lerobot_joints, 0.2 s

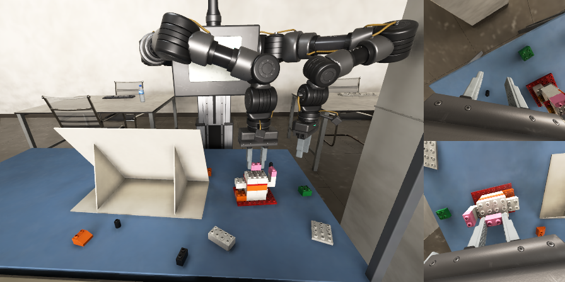R joints 94 -20 -111 77 -69 9 5, 441 117 120, -1 0 -100, 4 -100 0, 31. L joints 94 51 -117 139 -72 -16 40, 341 314 112, 0 0 -100, 71 -70 0, 46. Torso joints 784. Base. Camera 996 -26 436, -92 1 -38, 2 100 -2
{"right_j1.pos": 94.1, "right_j2.pos": -19.7, "right_j3.pos": -111.2, "right_j4.pos": 77.2, "right_j5.pos": -68.6, "right_j6.pos": 9.0, "right_j7.pos": 5.4, "right_grip.pos": 28, "left_j1.pos": 93.8, "left_j2.pos": 50.5, "left_j3.pos": -116.9, "left_j4.pos": 138.7, "left_j5.pos": -71.7, "left_j6.pos": -16.2, "left_j7.pos": 40.2, "left_grip.pos": 42, "t1.pos": 784.4, "forward.pos": 0.0, "left.pos": 0.0, "turn_left.pos": 0.0}

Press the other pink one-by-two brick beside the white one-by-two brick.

{"right_j1.pos": 93.6, "right_j2.pos": -19.8, "right_j3.pos": -111.3, "right_j4.pos": 77.8, "right_j5.pos": -68.6, "right_j6.pos": 7.9, "right_j7.pos": 6.6, "right_grip.pos": 0, "left_j1.pos": 93.8, "left_j2.pos": 50.6, "left_j3.pos": -116.9, "left_j4.pos": 138.6, "left_j5.pos": -71.7, "left_j6.pos": -16.2, "left_j7.pos": 40.1, "left_grip.pos": 42, "t1.pos": 784.3, "forward.pos": 0.0, "left.pos": 0.0, "turn_left.pos": 0.0}
